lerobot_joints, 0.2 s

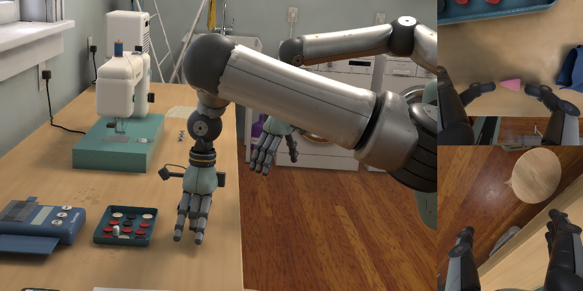R joints 111 13 -117 76 -74 25 61, 613 -96 75, 0 0 -100, 0 100 0, 126, tips 0 -75 145, 23 74 147, 0 74 147, -23 74 147. L joints 111 34 -124 95 -71 16 -87, 550 248 9, -5 6 -100, 58 -81 -7, 45, tips 0 32 129, 23 -103 129, 0 -31 131, -23 -103 129. Torso joints 573. Camera -251 1005 556, 67 -68 -30, -69 -72 7
{"right_j1.pos": 110.9, "right_j2.pos": 13.1, "right_j3.pos": -116.6, "right_j4.pos": 75.6, "right_j5.pos": -74.1, "right_j6.pos": 24.9, "right_j7.pos": 61.3, "right_grip.pos": 100, "right_thumb_x.pos": 0.0, "right_thumb_y.pos": -75.3, "right_thumb_z.pos": 145.1, "right_index_x.pos": 23.0, "right_index_y.pos": 73.6, "right_index_z.pos": 146.7, "right_middle_x.pos": 0.0, "right_middle_y.pos": 73.6, "right_middle_z.pos": 146.7, "right_ring_x.pos": -23.0, "right_ring_y.pos": 73.6, "right_ring_z.pos": 146.7, "left_j1.pos": 110.6, "left_j2.pos": 34.1, "left_j3.pos": -123.8, "left_j4.pos": 95.0, "left_j5.pos": -71.0, "left_j6.pos": 15.6, "left_j7.pos": -86.8, "left_grip.pos": 36, "left_thumb_x.pos": 0.0, "left_thumb_y.pos": 32.4, "left_thumb_z.pos": 128.9, "left_index_x.pos": 23.0, "left_index_y.pos": -102.7, "left_index_z.pos": 129.1, "left_middle_x.pos": 0.0, "left_middle_y.pos": -30.8, "left_middle_z.pos": 130.9, "left_ring_x.pos": -23.0, "left_ring_y.pos": -102.7, "left_ring_z.pos": 129.1, "t1.pos": 572.6}

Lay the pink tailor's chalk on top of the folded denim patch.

{"right_j1.pos": 110.9, "right_j2.pos": 13.1, "right_j3.pos": -116.6, "right_j4.pos": 75.6, "right_j5.pos": -74.1, "right_j6.pos": 24.9, "right_j7.pos": 61.3, "right_grip.pos": 100, "right_thumb_x.pos": 0.0, "right_thumb_y.pos": -75.3, "right_thumb_z.pos": 145.1, "right_index_x.pos": 23.0, "right_index_y.pos": 73.6, "right_index_z.pos": 146.8, "right_middle_x.pos": 0.0, "right_middle_y.pos": 73.6, "right_middle_z.pos": 146.8, "right_ring_x.pos": -23.0, "right_ring_y.pos": 73.6, "right_ring_z.pos": 146.8, "left_j1.pos": 109.9, "left_j2.pos": 34.0, "left_j3.pos": -123.9, "left_j4.pos": 94.9, "left_j5.pos": -70.5, "left_j6.pos": 15.0, "left_j7.pos": -86.7, "left_grip.pos": 37, "left_thumb_x.pos": 0.0, "left_thumb_y.pos": 32.2, "left_thumb_z.pos": 128.9, "left_index_x.pos": 23.0, "left_index_y.pos": -102.5, "left_index_z.pos": 128.6, "left_middle_x.pos": 0.0, "left_middle_y.pos": -30.2, "left_middle_z.pos": 130.8, "left_ring_x.pos": -23.0, "left_ring_y.pos": -103.1, "left_ring_z.pos": 128.8, "t1.pos": 572.6}
